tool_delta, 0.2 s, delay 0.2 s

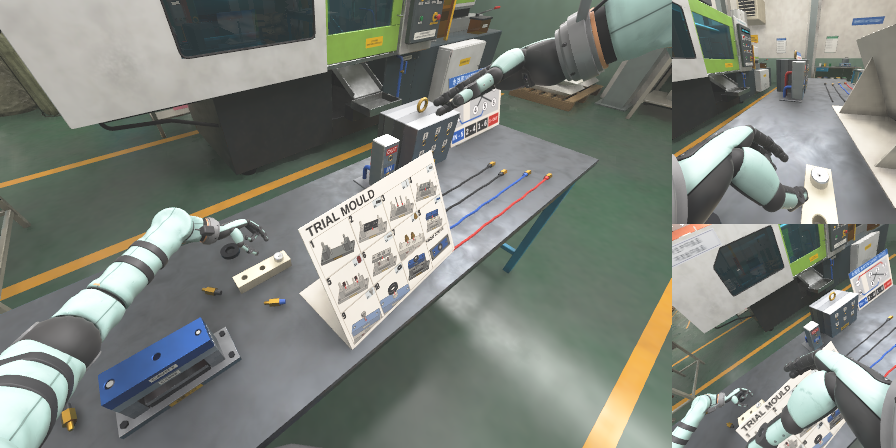R 149 132 368, -87 48 -9, 13 40 91, 81, tips 13 -10 103, 18 89 104, 3 89 105. L -208 540 483, 67 71 -22, -31 -1 -95, 24, tips 13 -14 104, 13 -65 105, 5 -36 62. Base. Camera 611, -1 69 72, 100 1 0

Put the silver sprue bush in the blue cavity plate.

R500500500500500500500 L503498514500500500502t500502500i500498500m500500500
